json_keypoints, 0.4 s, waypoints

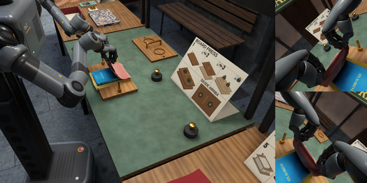R 427 171 185, 7 7 -99, 74 66 10, 0, tips 16 44 121, 24 55 124, 6 56 124, -13 51 121. L 387 284 183, 9 0 -100, -99 4 -9, 0, tips 17 -45 120, 24 -58 124, 6 -55 123, -13 -52 121. Base. Camera 510 -953 899, 5 76 -65, 100 -8 -1
{"right": {"points": [418.0, 161.8, 304.4, 419.3, 164.0, 184.0, 434.1, 177.2, 186.0], "thumb": [15.9, 43.9, 121.2], "index": [24.3, 55.5, 123.9], "middle": [5.6, 56.5, 123.8], "ring": [-12.9, 50.9, 121.0]}, "left": {"points": [375.9, 284.0, 302.8, 377.1, 284.3, 182.4, 397.0, 283.5, 184.2], "thumb": [17.0, -45.1, 120.4], "index": [24.5, -57.5, 124.1], "middle": [5.6, -55.4, 123.3], "ring": [-13.0, -52.0, 121.3]}, "base": [0.0, 0.0, 0.000]}

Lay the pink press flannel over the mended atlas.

{"right": {"points": [348.7, 130.3, 234.7, 360.8, 142.9, 115.5, 375.4, 155.8, 120.1], "thumb": [21.9, 71.3, 105.8], "index": [22.3, 36.8, 114.9], "middle": [5.6, 48.1, 119.6], "ring": [-13.0, 50.8, 121.0]}, "left": {"points": [301.8, 264.6, 232.8, 318.8, 264.2, 113.6, 338.3, 263.5, 118.1], "thumb": [21.8, -69.9, 106.4], "index": [23.4, -39.2, 115.9], "middle": [5.6, -47.4, 119.3], "ring": [-13.2, -51.9, 121.3]}}
